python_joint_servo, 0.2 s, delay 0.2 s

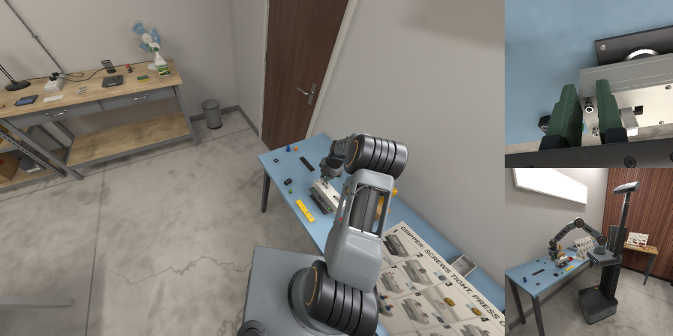R joints 12 51 84 -2 46 45, 572 -110 929, -3 -2 -100, -83 -56 3, 18. Torso joints 594. Base. Camera 16 178 1617, 63 10 -77, 16 -99 0
arm.servo_j([0.205, 0.882, 1.474, -0.028, 0.810, 0.789])
arm.gripper.move(0.018)
torso.move(0.594)
base.move(0.000, 0.000, 0.000)

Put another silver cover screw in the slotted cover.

arm.servo_j([0.149, 0.706, 1.642, -0.026, 0.818, 0.843])
arm.gripper.move(0.022)
